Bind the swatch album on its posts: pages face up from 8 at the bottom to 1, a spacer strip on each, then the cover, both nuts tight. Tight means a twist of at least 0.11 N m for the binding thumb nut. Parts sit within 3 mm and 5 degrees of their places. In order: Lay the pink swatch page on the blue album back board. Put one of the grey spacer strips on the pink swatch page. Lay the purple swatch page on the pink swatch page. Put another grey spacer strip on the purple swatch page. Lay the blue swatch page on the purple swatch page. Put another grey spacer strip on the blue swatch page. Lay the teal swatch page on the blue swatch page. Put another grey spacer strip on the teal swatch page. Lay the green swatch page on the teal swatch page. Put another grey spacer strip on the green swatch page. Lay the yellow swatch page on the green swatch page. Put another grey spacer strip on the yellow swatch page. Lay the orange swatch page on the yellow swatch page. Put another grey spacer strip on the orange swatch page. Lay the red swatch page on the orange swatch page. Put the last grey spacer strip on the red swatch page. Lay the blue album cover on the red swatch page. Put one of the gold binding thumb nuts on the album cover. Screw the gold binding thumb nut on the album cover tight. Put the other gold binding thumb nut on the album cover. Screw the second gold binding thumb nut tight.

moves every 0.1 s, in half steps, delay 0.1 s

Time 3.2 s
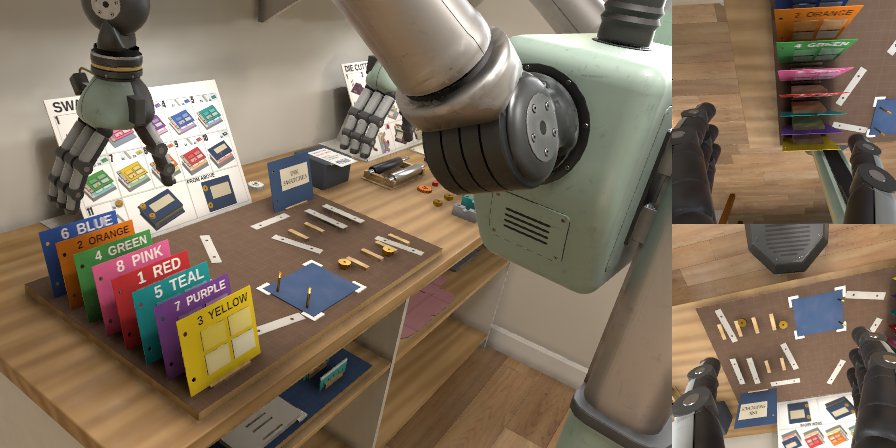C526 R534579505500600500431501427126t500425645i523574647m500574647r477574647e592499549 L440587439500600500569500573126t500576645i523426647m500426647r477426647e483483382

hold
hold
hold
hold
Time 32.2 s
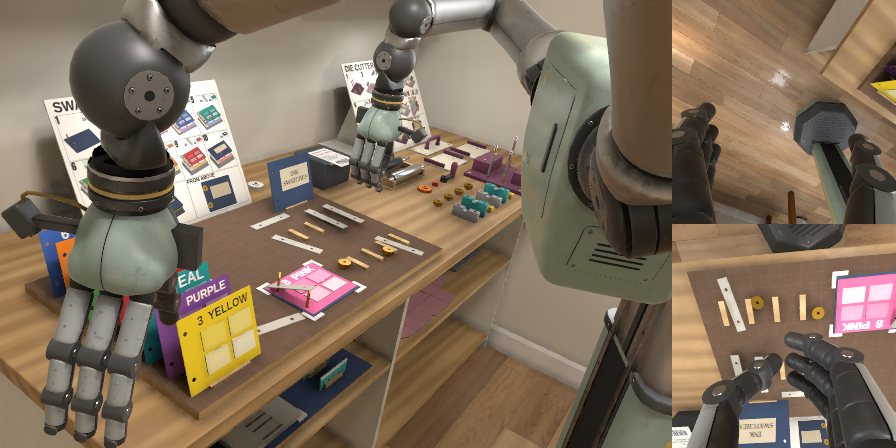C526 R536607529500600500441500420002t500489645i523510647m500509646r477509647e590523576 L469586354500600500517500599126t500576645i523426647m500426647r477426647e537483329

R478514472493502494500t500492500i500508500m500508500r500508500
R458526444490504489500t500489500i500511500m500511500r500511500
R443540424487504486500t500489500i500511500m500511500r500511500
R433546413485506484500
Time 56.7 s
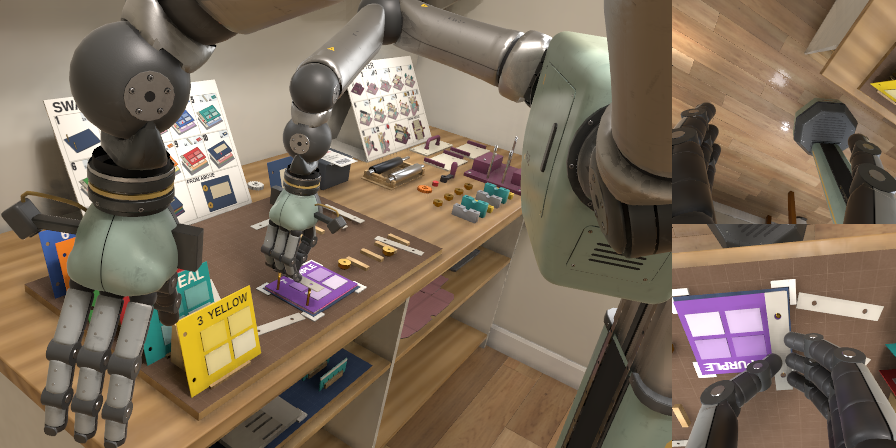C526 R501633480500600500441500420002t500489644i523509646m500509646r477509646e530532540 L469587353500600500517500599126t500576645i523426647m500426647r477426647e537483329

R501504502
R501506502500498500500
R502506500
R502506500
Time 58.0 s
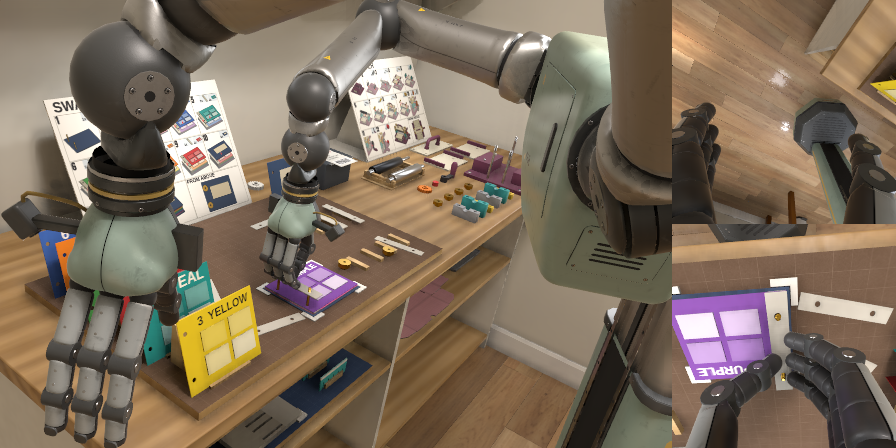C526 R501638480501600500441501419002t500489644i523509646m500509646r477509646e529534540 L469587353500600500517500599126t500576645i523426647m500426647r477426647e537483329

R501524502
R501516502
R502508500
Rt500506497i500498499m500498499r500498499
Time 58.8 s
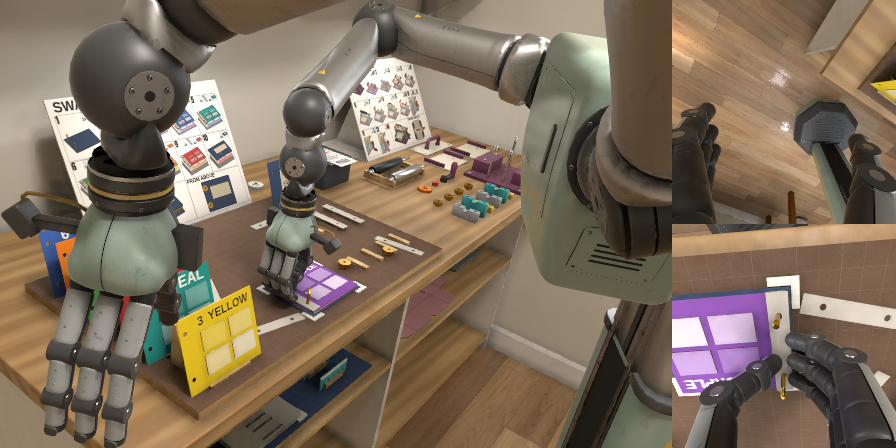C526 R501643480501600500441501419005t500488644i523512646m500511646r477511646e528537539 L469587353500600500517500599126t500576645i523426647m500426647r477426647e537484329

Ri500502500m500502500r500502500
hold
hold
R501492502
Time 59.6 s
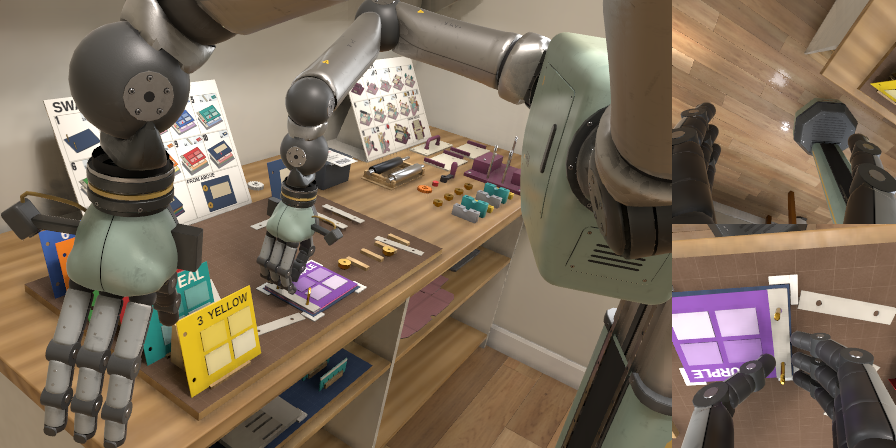C526 R500638480499600500443499418015t500482645i523516646m500515647r477515647e529535540 L469587353500600500517500599126t500576645i523426647m500426647r477426647e537484329

R448436520477466517500
R425440529469454523500e555484561
R407448533466446531500e557492560
R396456536466444537500
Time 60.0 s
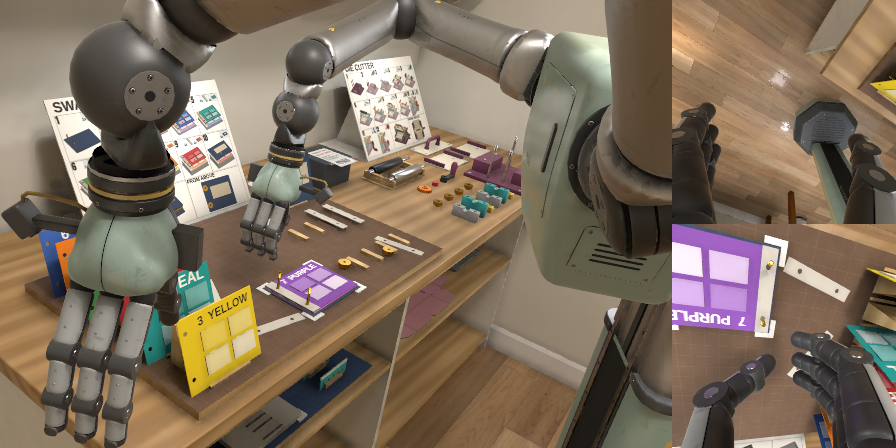C526 R486625484488597479469477408015t500482645i523516646m500515647r477515647e539530551 L469586353500600500517500599126t500576645i523426647m500426647r477426647e537483329

R394464538469446542500
R392474535472448547500
R388484538472450553500
R386494538474454555500e486544490
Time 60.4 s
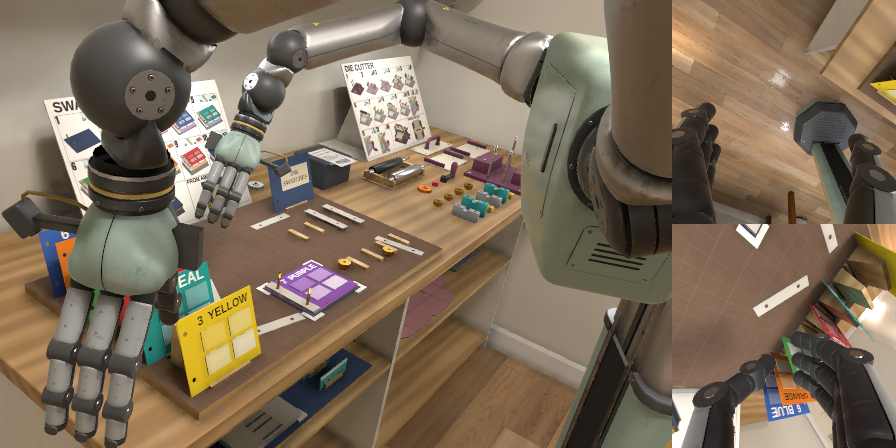C526 R462617491473583450518454413015t500482645i523516646m500515647r477515647e547533559 L469586354500600500517500599126t500576645i523426647m500426647r477426647e537483329

R388504536477458558500e470552478
R398516528480464557500e462568464
R407526524482470555500e450582451
R423530512487478546500
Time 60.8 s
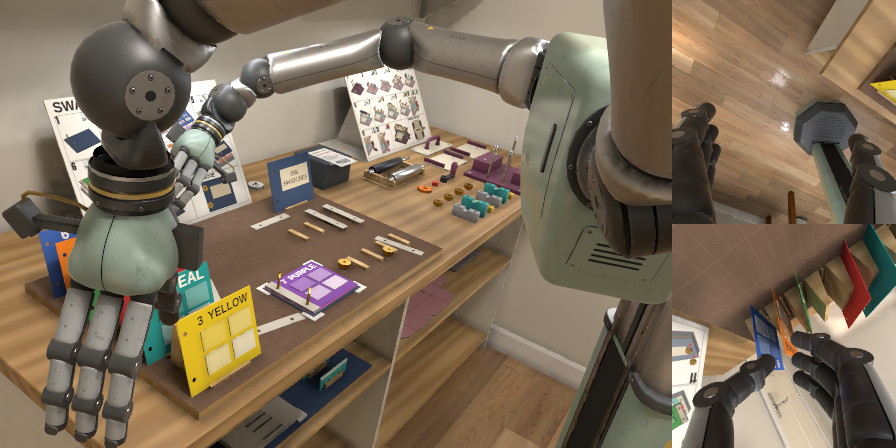C526 R438618498462559428561458433015t500482645i523516646m500515647r477515647e542544555 L469586354500600500517500599126t500576645i523426647m500426647r477426647e537484329

R441538498489484536500
R465532485492492523500
R486522482498498510500
R497508487
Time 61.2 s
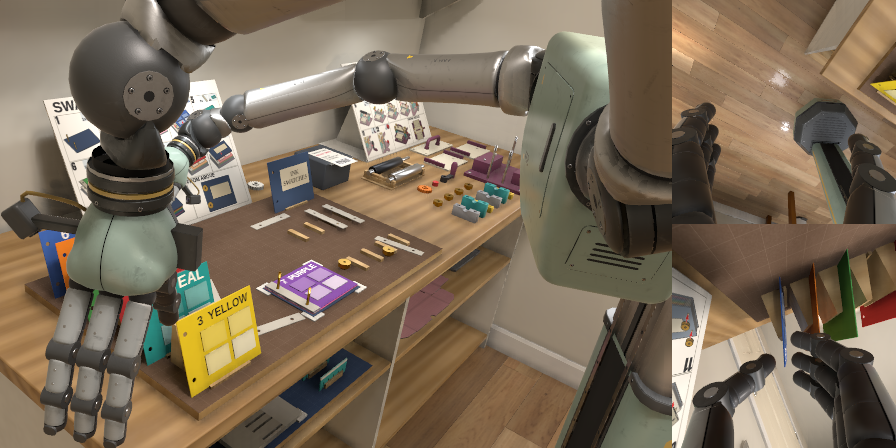C526 R426625498459545421576470443015t500482645i523516646m500515647r477515647e533560542 L469587354500600500517500599126t500576645i523426647m500426647r477426647e537483329

R501502494
hold
hold
hold
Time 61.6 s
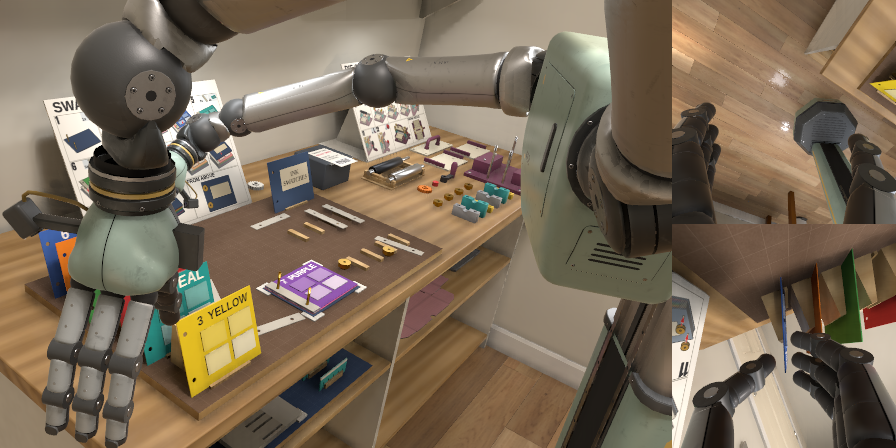C526 R425626497458545421576470443015t500482645i523516646m500515647r477515647e532561541 L469586354500600500517500599126t500576645i523426647m500426647r477426647e537483329

hold
hold
R505496497
hold
hold
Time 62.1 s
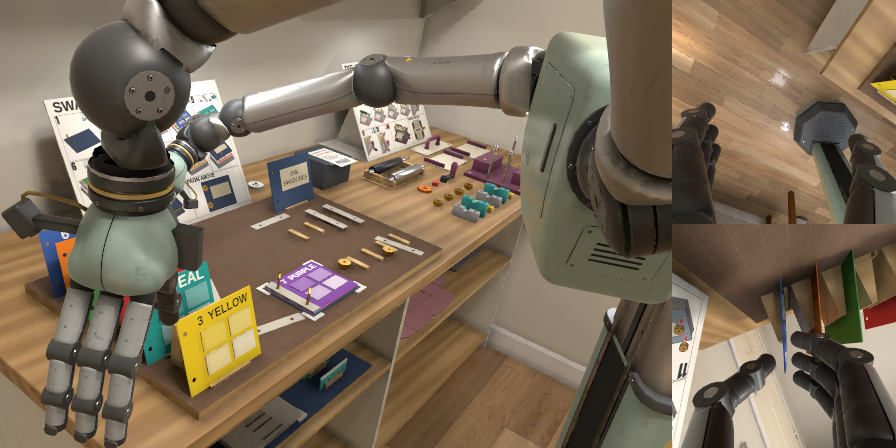C526 R425626496458545421576470443015t500482645i523516646m500515647r477515647e532561541 L469586354500600500517500599126t500576645i523426647m500426647r477426647e537483329

R501502496
R499506489
R495510480499500498500
R492512475t500501500i500499500m500498500r500498500
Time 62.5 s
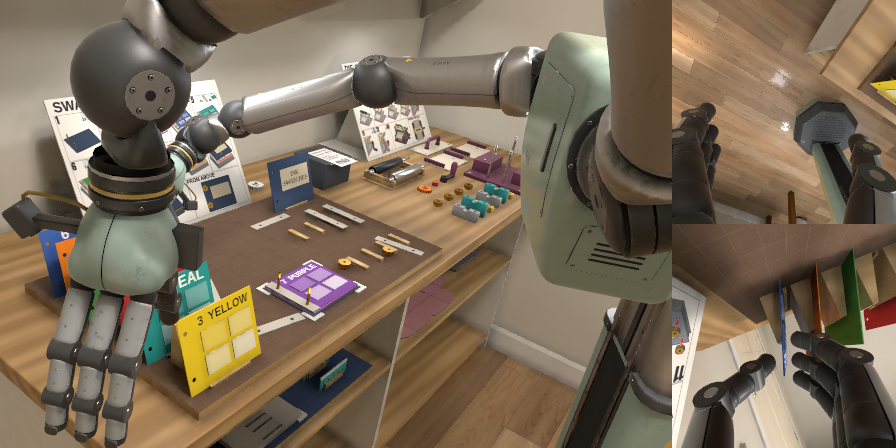C526 R425627495458545421576470443015t500482645i523516646m500515647r477515647e532562540 L469586354500600500517500599126t500576645i523426647m500426647r477426647e537483329

R492512475m500499500r500499500
R493510478t500505498i500497499m500497499r500497499
R495506486t500502500i500498500m500499500r500499500
R499502494500500500500t500502500m500498500r500498500
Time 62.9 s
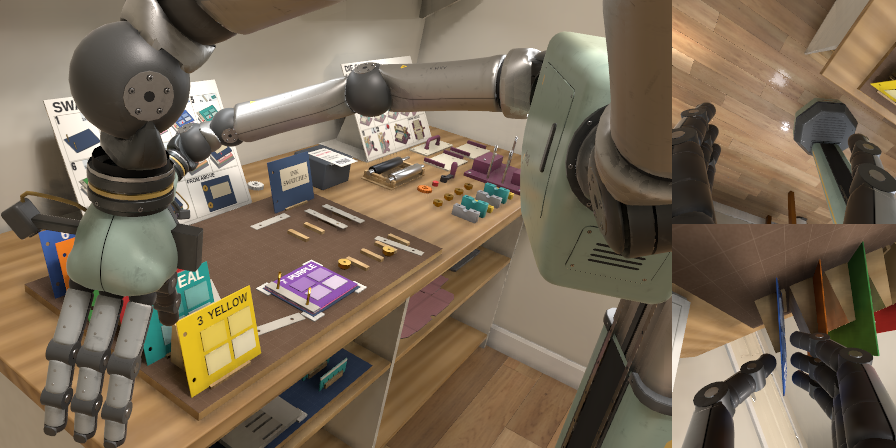C526 R422630490459545420576469443013t500484644i523515646m500514647r477514647e529565534 L469587353500600500517500599126t500576645i523426647m500426647r477426647e537483329

R501498496t500505498i500497499m500496499r500496499
Rt500501501i500498500m500498500r500498500
Rt500503501i500496500m500496500r500495500
Ri500497501m500496501
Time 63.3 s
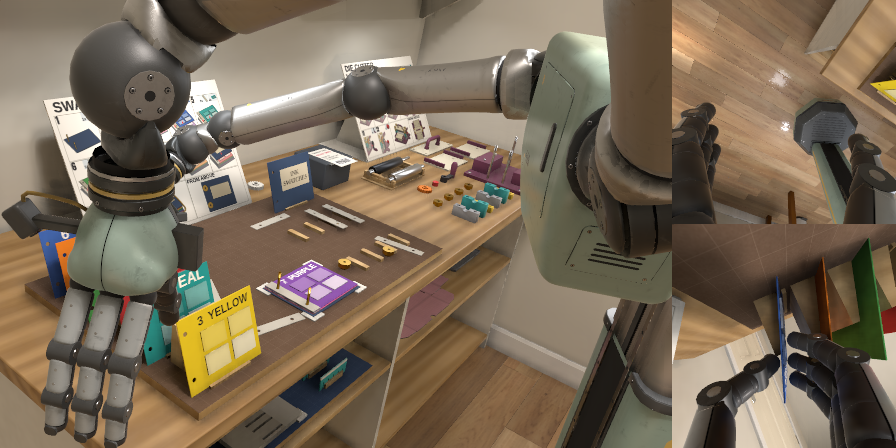C526 R422630489459545420576468443006t500487643i523512646m500511646r477511646e528565532 L469587354500600500517500599126t500576645i523426647m500426647r477426647e537483329

Rt500504500i500496500r500496500
Rt500505500i500496500m500495500r500495500
R504498501t500505500i500495500m500499499
Rt500502500i500499500m500497499r500499500
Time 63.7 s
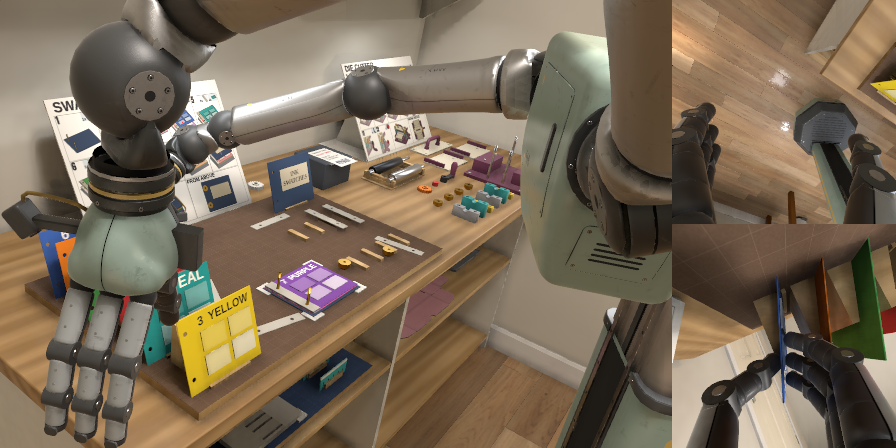C526 R422630489459545420576468443001t500489645i523509647m500508647r477507647e528565532 L469586354500600500517500599126t500576645i523426647m500426647r477426647e537483329

Rt500507496i500497498m500495497r500497498
Rt500512493i500494496m500491496r500494496
Rt500513492i500492496m500491496r500493496
R504496501t500513493m500490496r500493497
R505492505t500513494i500492497
R507484512m500491497
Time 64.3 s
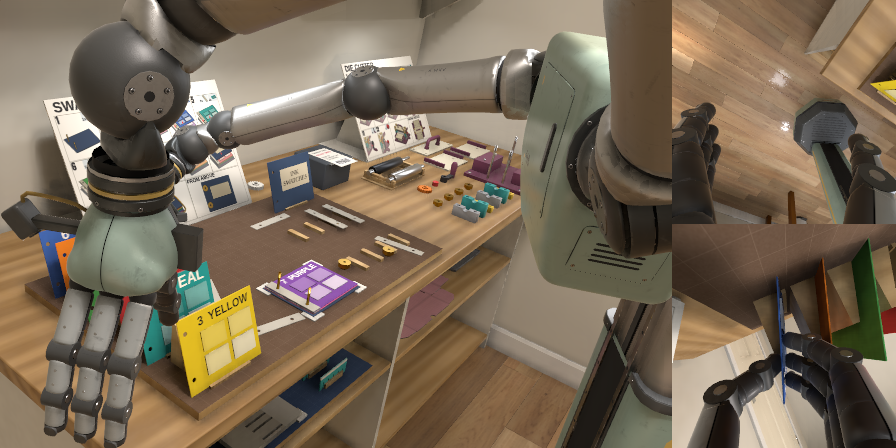C526 R422630489459545420576468443000t500491644i523508646m500507646r477506646e528565532 L469587353500600500517500599126t500576645i523426647m500426647r477426647e537483329

R517474531
R531466551
R543460575
R554460590498500500500
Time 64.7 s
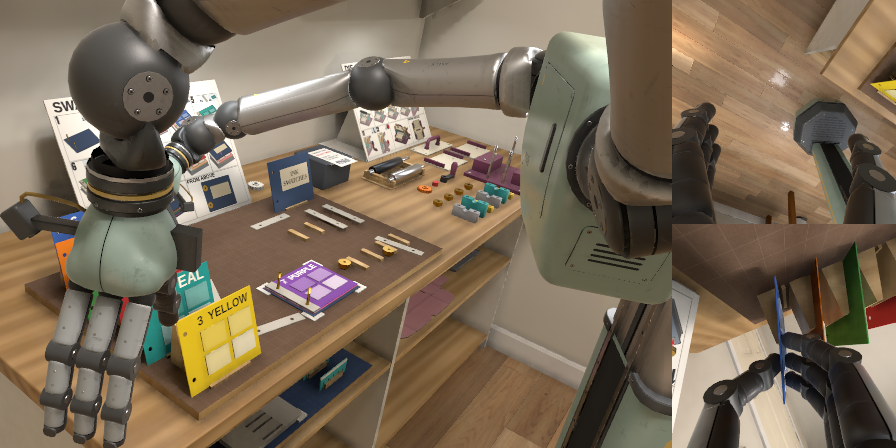C526 R425626495459545421576469443000t500491644i523507646m500507647r477506646e532561540 L469587353500600500517500599126t500576645i523426647m500426647r477426647e537483329

R565464586495500495500
R577474571490500489500
R591488539481502479500
R603502509471504466500
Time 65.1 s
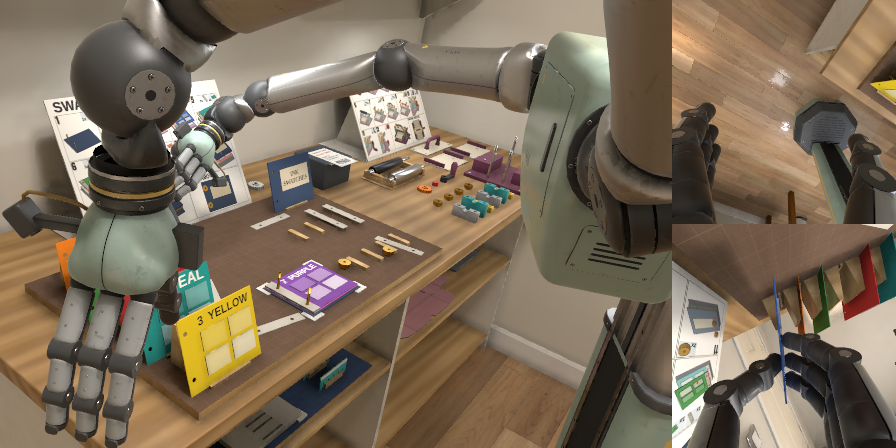C526 R438619513460543419574463443000t500491644i523507646m500507647r477506646e544554556 L469586354500600500517500599126t500576645i523426647m500426647r477426647e537483329

R615508491465506456500
R619508484464506454500
R622512481464504454500
R625514479464502452500e569518529
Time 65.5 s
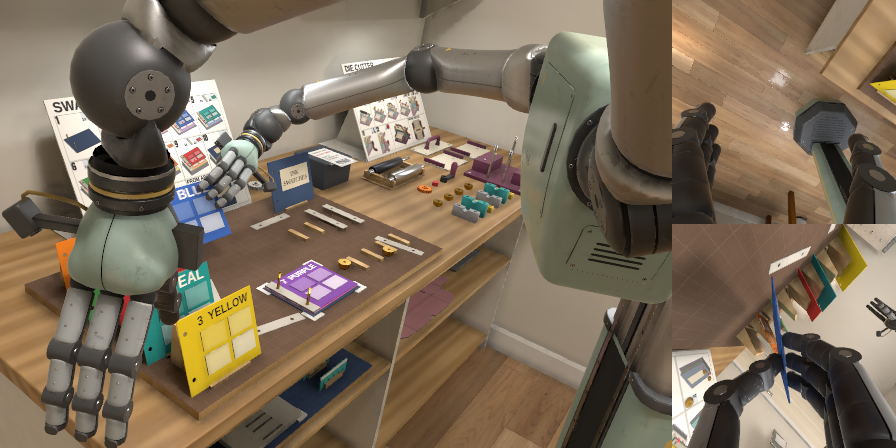C526 R463620513467534412555431453000t500491644i523507646m500507647r477506646e562557568 L469586354500600500517500599126t500576645i523426647m500426647r477426647e537483329

R626514482465500450500
R624510483467498451500
R626514484467498449500
R619514484469498451500
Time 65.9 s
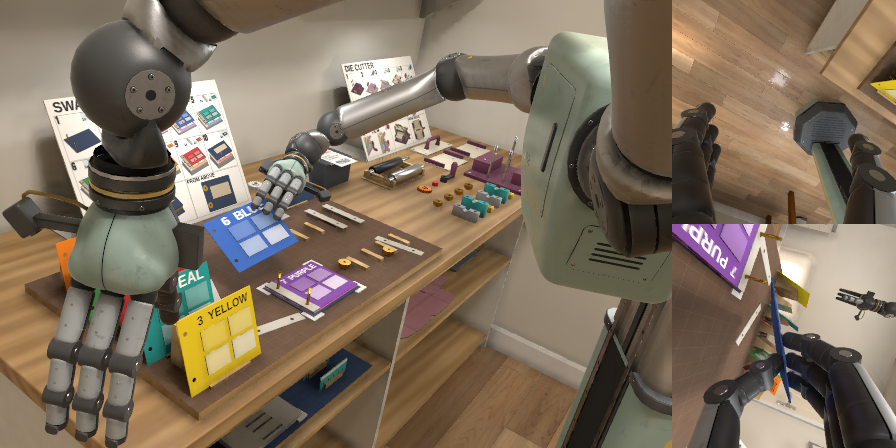C526 R490622509476521405524407473000t500491644i523507646m500507647r477506646e579560574 L469586354500600500517500599126t500576645i523426647m500426647r477426647e537483329

R605516485471496458500
R582516485478496466500
R550514490487496478500
R522510493494498490500
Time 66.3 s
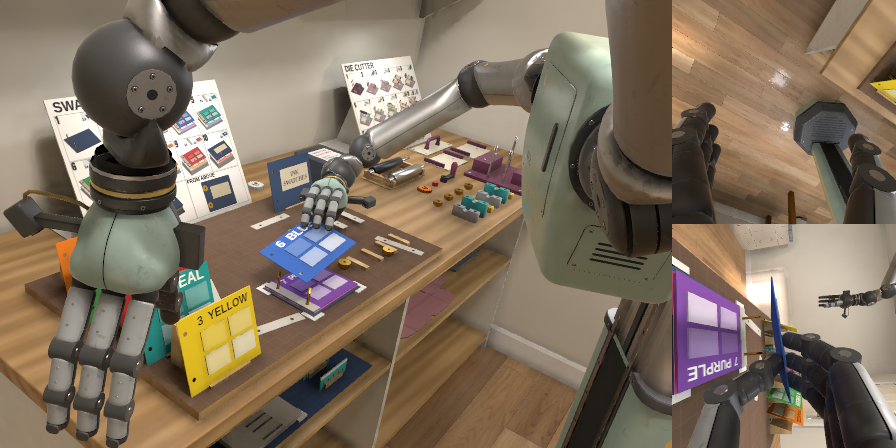C526 R513626506483508402492401493000t500491644i523507646m500507647r477506646e591563576 L470586354500600500517500599126t500576645i523426647m500426647r477426647e537483329

R507506496497498497500
hold
hold
hold
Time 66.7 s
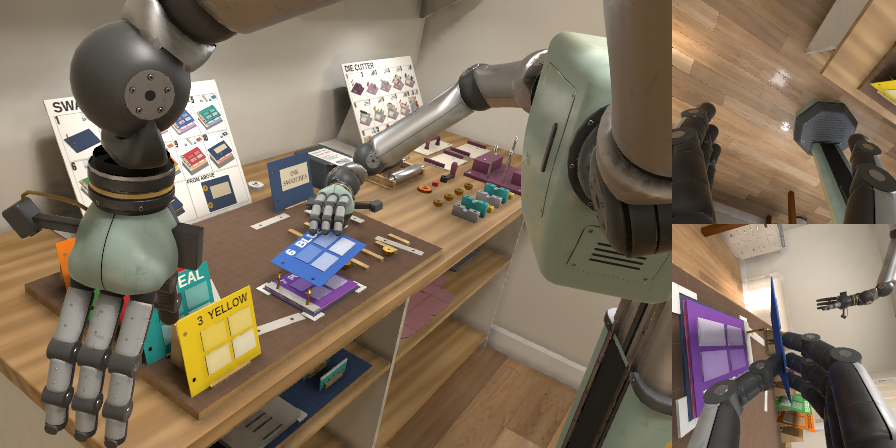C526 R515627505484506401488401496000t500491644i523507646m500507647r477506646e591564576 L469586354500600500517500599126t500576645i523426647m500426647r477426647e537483329

R500500498
R500502498
R500506498502502499500
R500508498
R500510498
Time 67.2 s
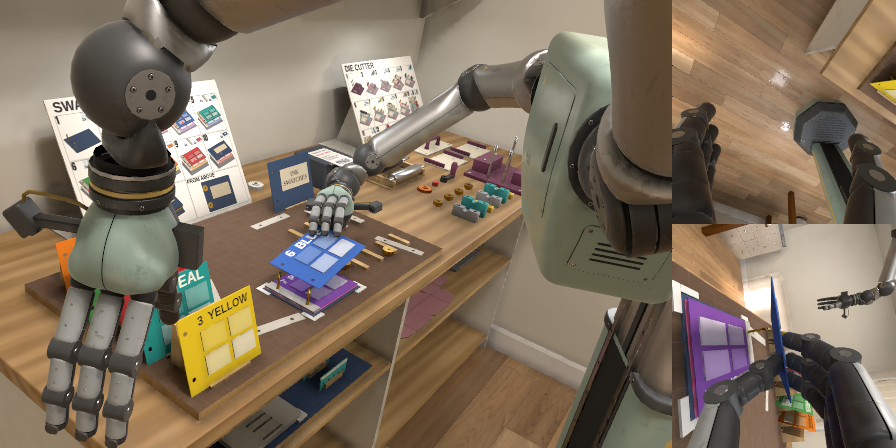C526 R515628505484507402487401496000t500491644i523507646m500507647r477506646e591564576 L469586354500600500517500599126t500576645i523426647m500426647r477426647e537483329

R502512499
R500512498
R500512498
R500510500
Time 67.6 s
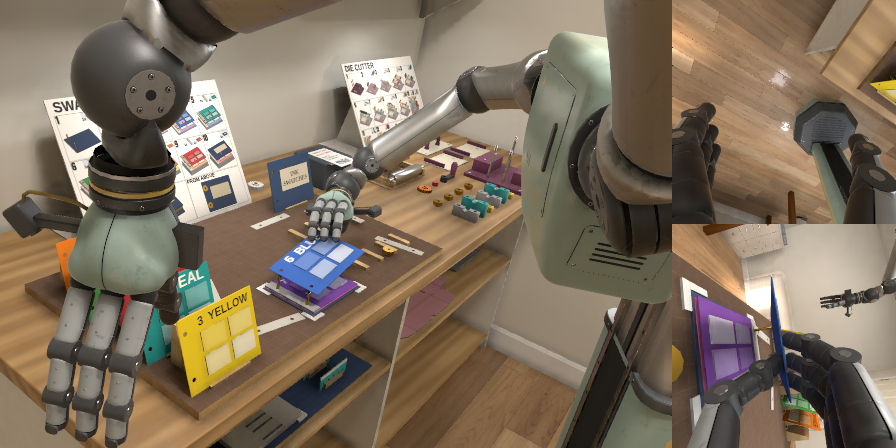C526 R515631505483507402487401495000t500491644i523507646m500507647r477506646e590566575 L469586354500600500517500599126t500576645i523426647m500426647r477426647e537483329

R502506500
hold
hold
hold
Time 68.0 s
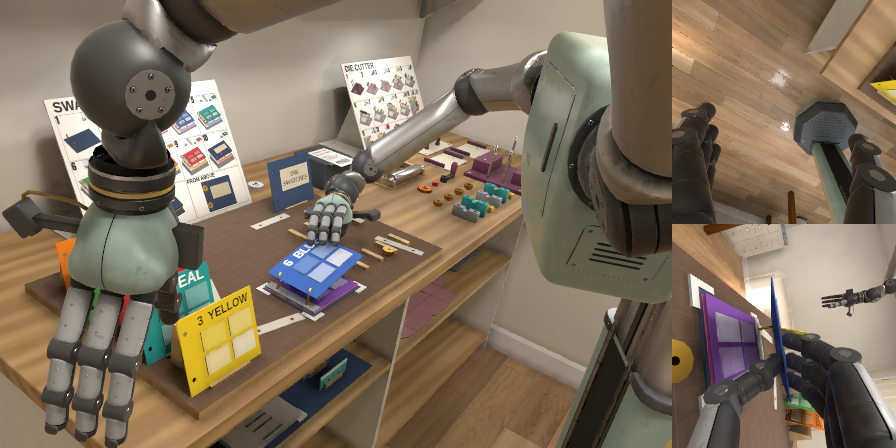C526 R515633505483507402487401495000t500491644i523507646m500507647r477506646e589567575 L469586354500600500517500599126t500576645i523426647m500426647r477426647e537483329

R500498498504500499500
R500500500511498499500
R500504500517496496500
R502508500522496495500t500510496i500495498m500493497r500495498
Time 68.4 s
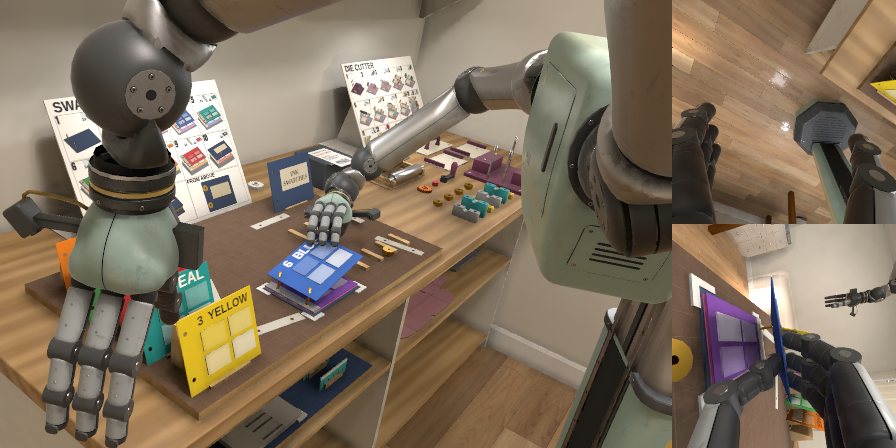C526 R515633505484511402486401491000t500491644i523507646m500507647r477506646e589565575 L469586354500600500517500599126t500576645i523426647m500426647r477426647e537483329

R502514500520498495500t500503498i500498499m500498499r500498499
R502518500517498496500t500499500i500501500m500501500r500501500
R502516499513498497500
R500510498513498497500i500501500m500501500r500501500
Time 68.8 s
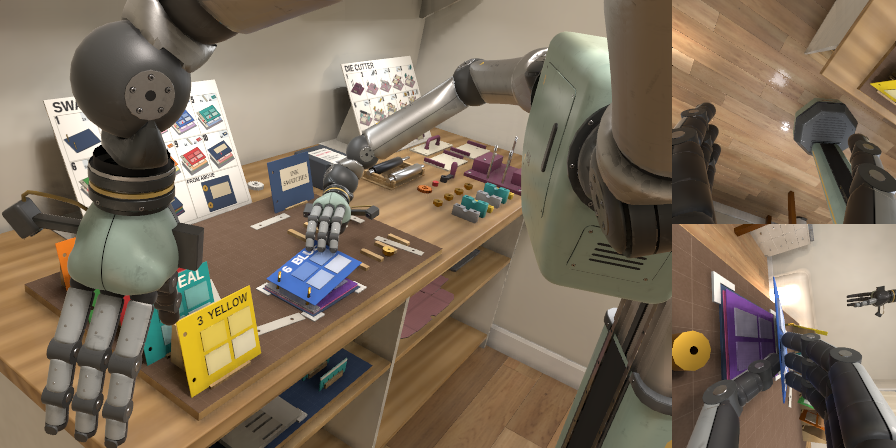C526 R515636505486525404483404477000t500490645i523507646m500508647r477506646e587562576 L469586354500600500517500599126t500576645i523426647m500426647r477426647e537483329

R502504499521496497500t500500499i500501500m500501500r500501500e489480503
R502500499530496495500t500497500i500503500m500503500r500503500
R502500499537494493500t500493500i500506500m500508500r500507500
R502502499539494493500t500492500i500506500m500507499r500507500
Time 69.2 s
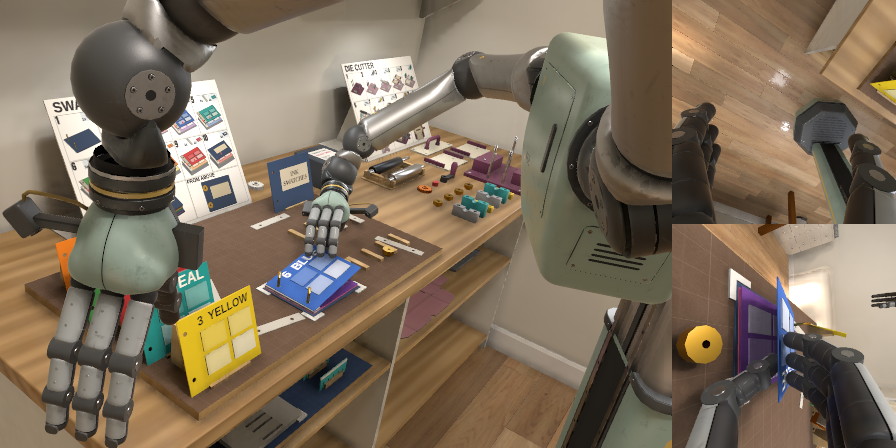C526 R515639505489540409481409462003t500488645i523509646m500510647r477508646e586558576 L469586354500600500517500599126t500576645i523426647m500426647r477426647e537484329

R505500505539494493500t500495500m500504499
R509498513534494494500t500498500
R513494522532494497500
R513494532529490501500
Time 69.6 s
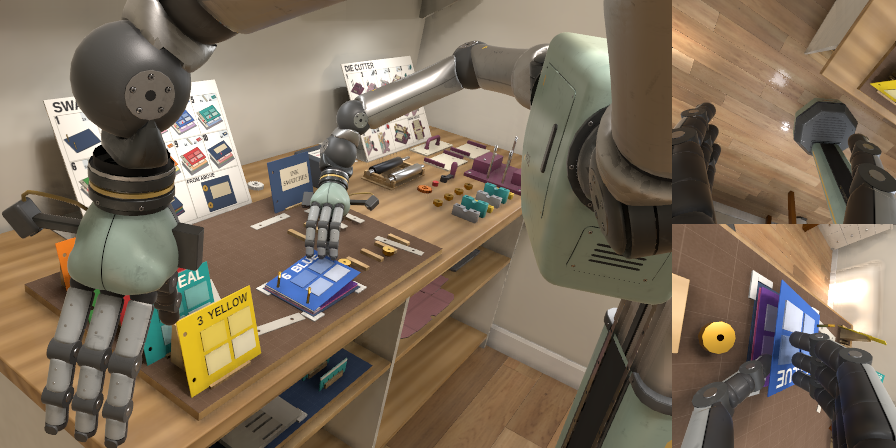C526 R516640507496564423479424438016t500482645i523515646m500515646r477515646e585553577 L469586354500600500517500599126t500576645i523426647m500426647r477426647e537484329

R494494550530480512500e478474499
R472494565536466521500t500501500e461472492
R449494582544452529500
R434496591548440532500
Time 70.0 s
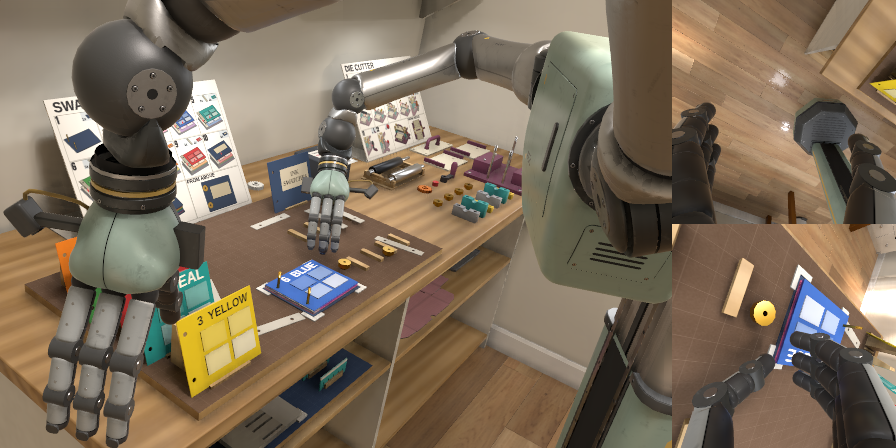C526 R515639518499580441496441420016t500482645i523515646m500515646r477515646e582548577 L470586354500600500517500599126t500576645i523426647m500426647r477426647e537483329

R429494594548432530500
R434496593550430525500
R435498589547430518500
R439500580544434513500e427470463
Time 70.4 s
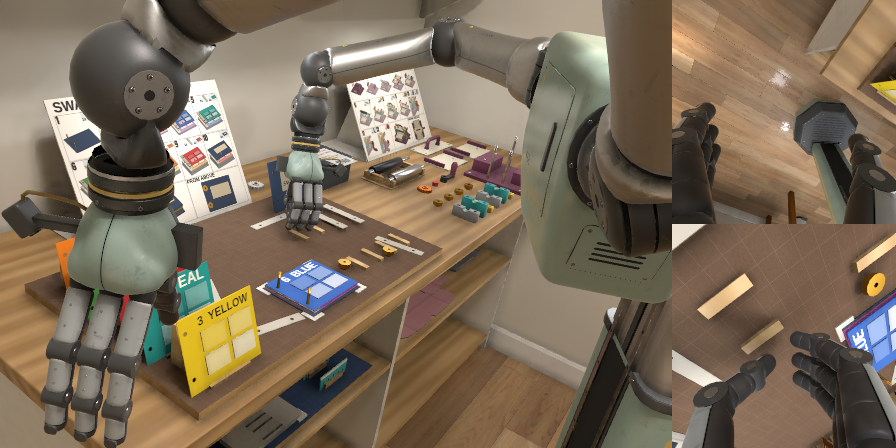C526 R500639540500596473548476416015t500483645i523515646m500515646r477515646e567542572 L469586354500600500517500599126t500576645i523426647m500426647r477426647e537483329

R452510562535446509500
R468518539524466504500
R485522519514482501500
R497518505
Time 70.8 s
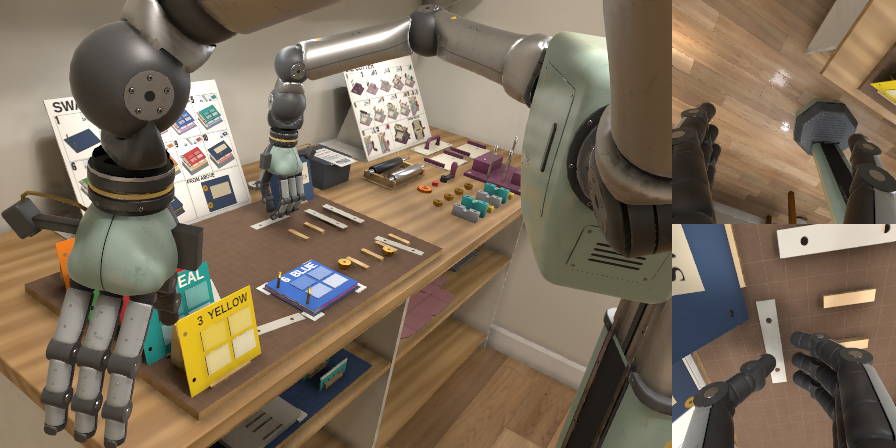C526 R489641554500600498578499438015t500483645i523515646m500515646r477515646e555538566 L469587354500600500517500599126t500576645i523426647m500426647r477426647e537483329

R500510500
hold
R502500499
hold
hold
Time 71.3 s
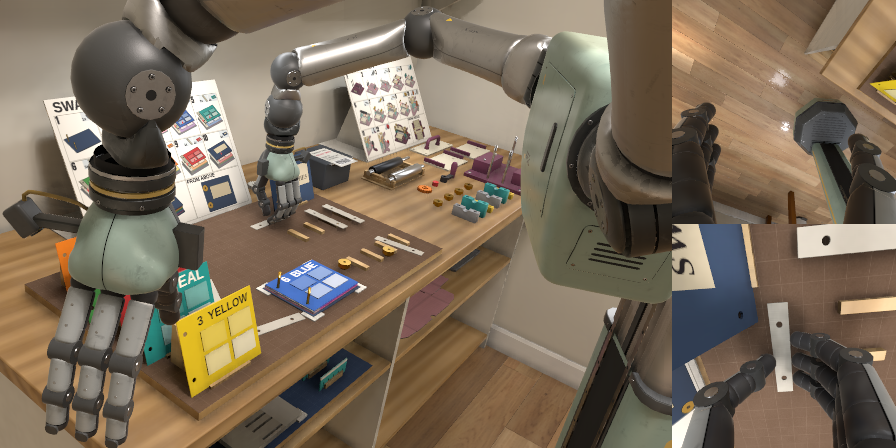C526 R488644555500600500580500440015t500483645i523515646m500515646r477515646e554539565 L469586354500600500517500599126t500576645i523426647m500426647r477426647e537483329

hold
R502504499
R500510498
R500510500
Rt500501500i500499500m500499500r500499500
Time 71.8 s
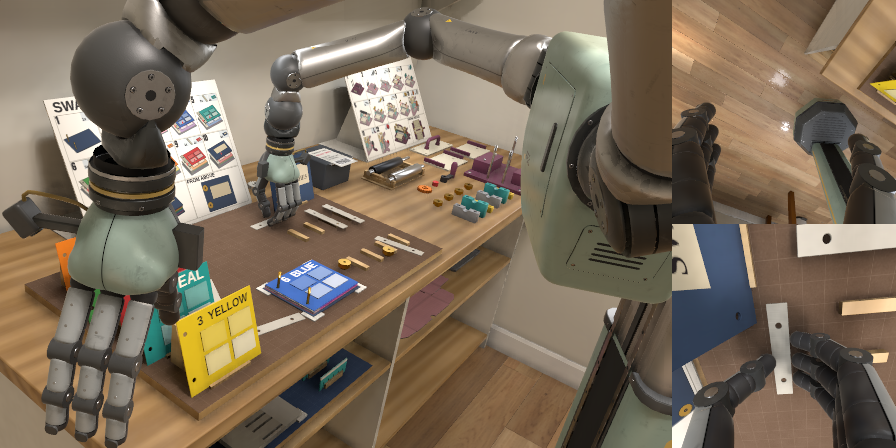C526 R488645555500600500580500440015t500483645i523515646m500515646r477515646e553540565 L469586354500600500517500599126t500576645i523426647m500426647r477426647e537483329

Rt500504500i500496500m500496500r500495500
hold
Rt500504500i500496500m500496500
Rt500501500i500499500m500499500r500499500
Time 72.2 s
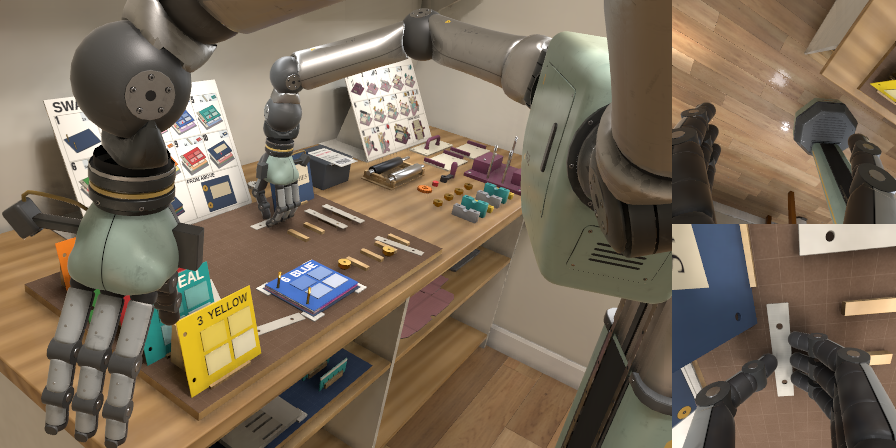C526 R488646555500600500580500440010t500485645i523513646m500513646r477512647e553540564 L469586354500600500517500599126t500576645i523426647m500426647r477426647e537483329

R502496499t500506498i500497499m500498499r500497499
R505490495500502500500t500510496i500495498m500496498r500495498
R505482479500512502500t500511495i500495498m500495498r500494498
R507476454500526502500t500508497i500496499
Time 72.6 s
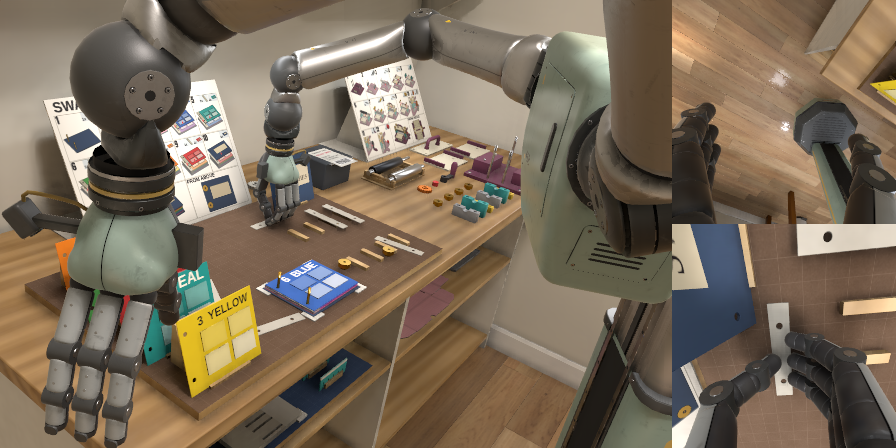C526 R488645555500600500580500439002t500490643i523509646m500510645r477509646e554540565 L469587354500600500517500599126t500576645i523426647m500426647r477426647e537483329

R501502511500494500500t500496503i500502502m500501502r500503502
R498514533t500497502i500502501m500501501r500502501
Rt500502500i500499500m500498500r500499500
Rt500508496i500495498m500495498r500496498
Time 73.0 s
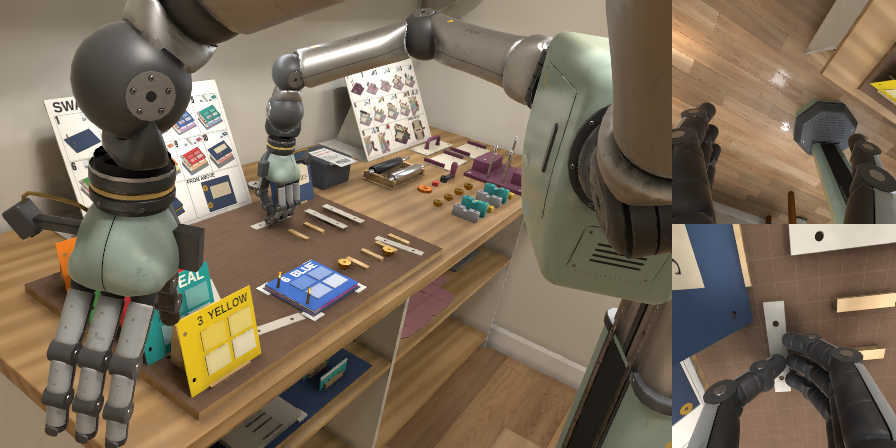C526 R488645555499600500579500439000t500492643i523508646m500510646r477508646e554540565 L469586353500600500517500599126t500576645i523426647m500426647r477426647e537483329

hold
R504494499502502500500t500495502i500503501m500501500r500504501
R505488497500508500500i500505502m500501501r500505502
R510480494500520500500
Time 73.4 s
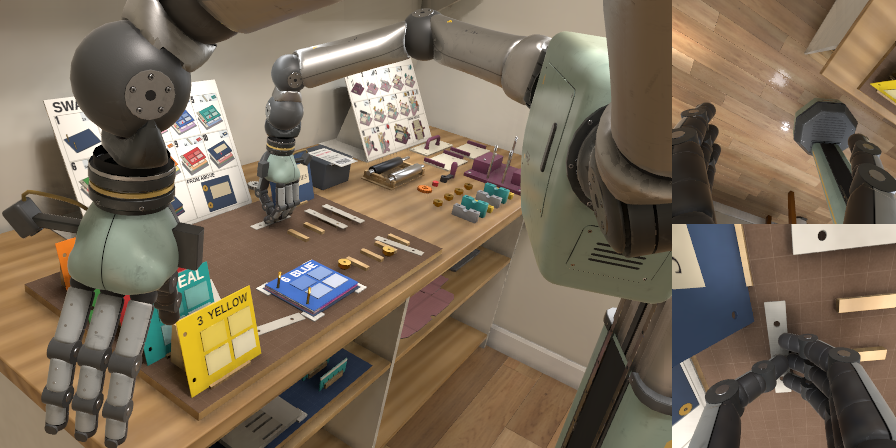C526 R488644555499600500579501438000t500495642i523504645m500509646r477505645e554540565 L469586354500600500517500599126t500576645i523426647m500426647r477426647e537483329

R519466488500542500500
R525450482500566500500t500498501
R532438477500586498500e522472512
R535434474500594498500e519452507
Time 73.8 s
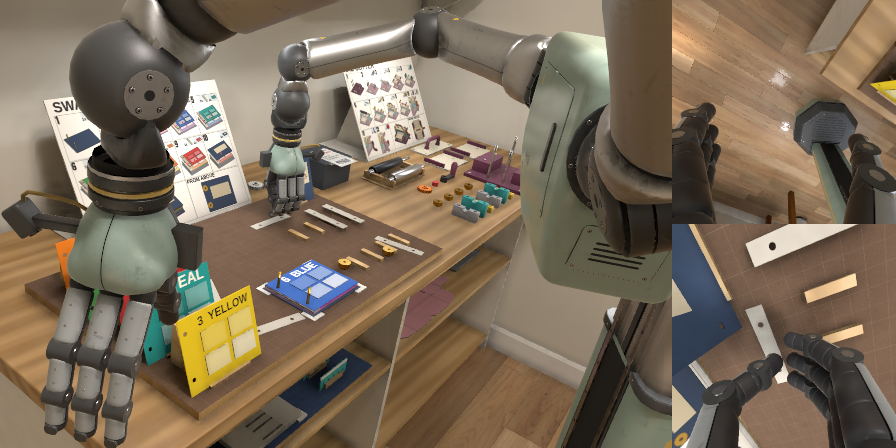C526 R492637552499600500556501417003t500490644i523509646m500510647r477509646e559538568 L469586354500600500517500599126t500576645i523426647m500426647r477426647e537483329

R538434472500598500500e521450505
R540438473498596500500e525460506
R539438475498596500500e524460504
R534446480500584498500e516464500
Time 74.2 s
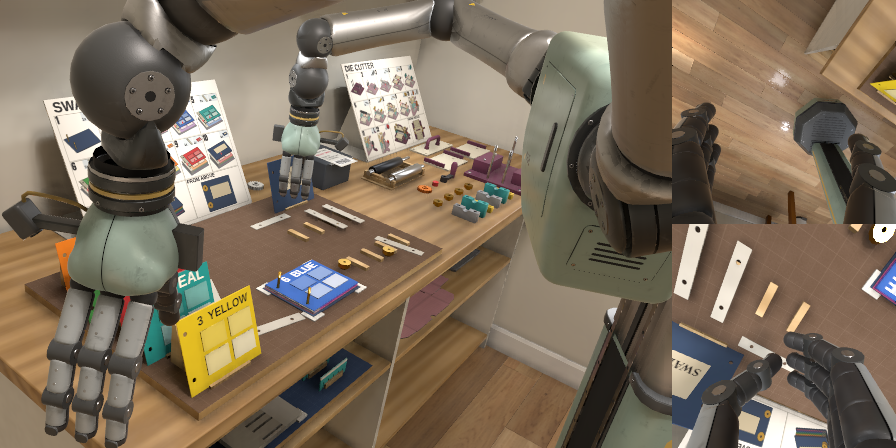C526 R499623546500600501487501401003t500489645i523509646m500510647r477509646e565529570 L469587354500600500517500599126t500576645i523426647m500426647r477426647e537483329

R524460487500560498500e511474499
R515474491498538500500e507480498
R507488496498518500500
hold
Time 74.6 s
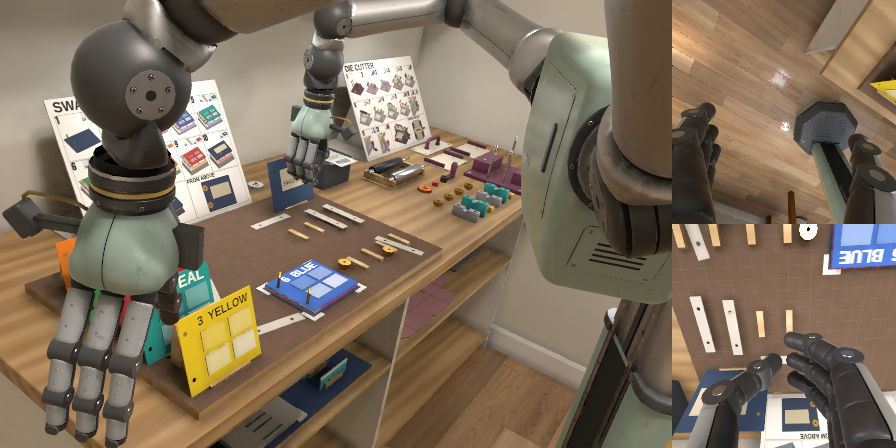C526 R505614543500600500442500419003t500489645i523509646m500510647r477509646e570522571 L469586354500600500517500599126t500576645i523426647m500426647r477426647e537483329

hold
hold
hold
R502496482
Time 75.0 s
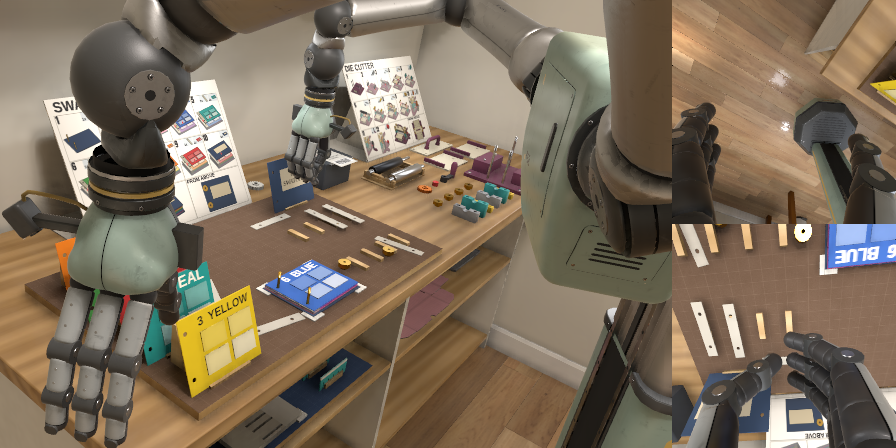C526 R505614543501600500440500420003t500489645i523509646m500510647r477509646e570522570 L469586354500600500517500599126t500576645i523426647m500426647r477426647e537483329

R503494462
R502490433
R502486408
R501484387e444468461
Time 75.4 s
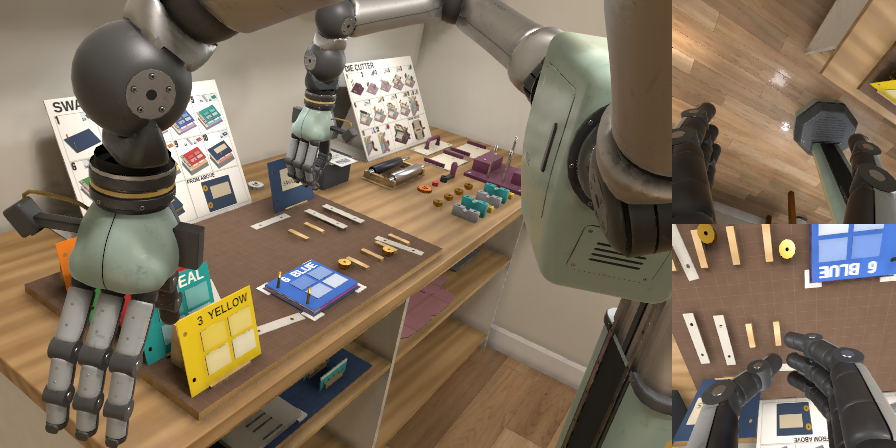C526 R505613532501600500440500420003t500489645i523509646m500510647r477509646e566521569 L469586354500600500517500599126t500576645i523426647m500426647r477426647e537483329

R501482379e437452447
R502482377e432458440
R503484379500500500500e433474438
R501484387e435482437
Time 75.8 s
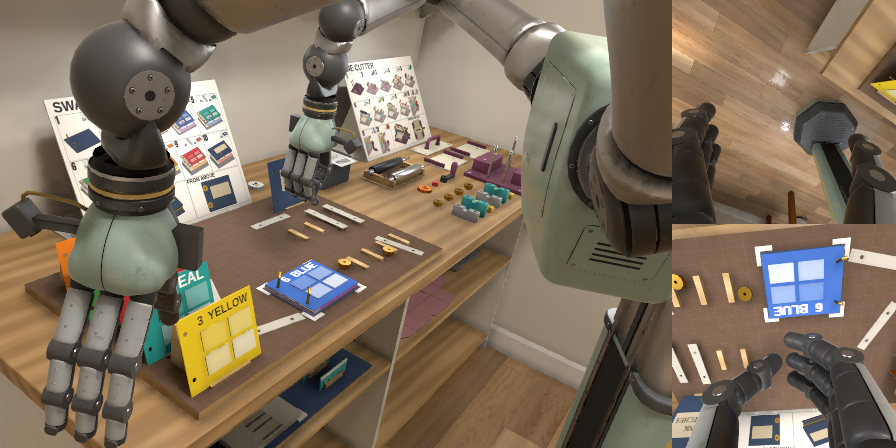C526 R505609506500600501440501420003t500489645i523509646m500510647r477509646e553513558 L469587353500600500517500599126t500576645i523426647m500426647r477426647e537483329

R501486395e441486438
R502490418e455490450
R502494451
R501496480
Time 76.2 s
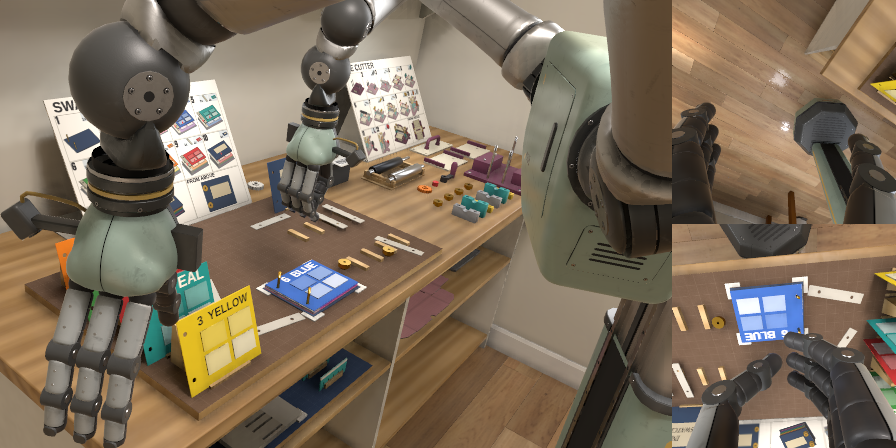C526 R505607485501600501440501420003t500489645i523509646m500510647r477509646e541509545 L469587353500600500517500599126t500576645i523426647m500426647r477426647e537483329

R503498497
hold
hold
hold
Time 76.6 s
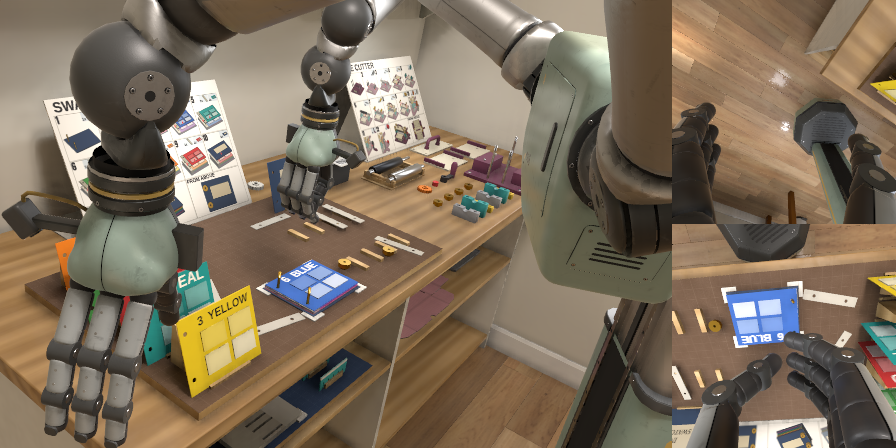C526 R505607484500600501440501420003t500489645i523509646m500510647r477509646e540509543 L469586354500600500517500599126t500576645i523426647m500426647r477426647e537483329

hold
hold
R501500502
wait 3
R511498513
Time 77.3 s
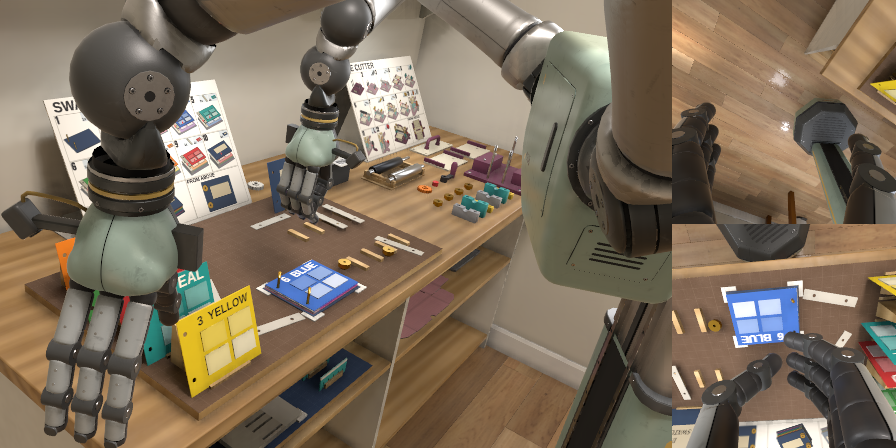C526 R505607484501600500440501420003t500489645i523509646m500510647r477509646e540509544 L469587353500600500517500599126t500576645i523426647m500426647r477426647e537483329

R521498530
R538500553
R550500574
R558500589e579512571
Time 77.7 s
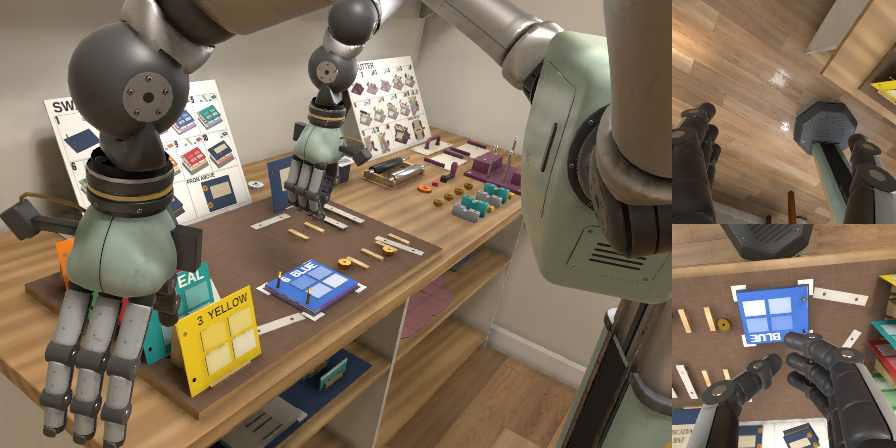C526 R509607490501600501440501420003t500489645i523509646m500510647r477509646e545510550 L469587353500600500517500599126t500576645i523426647m500426647r477426647e537483329

R565500594e591516572
R565498594e598526570
R563498594e604532563
R561498587e601538552
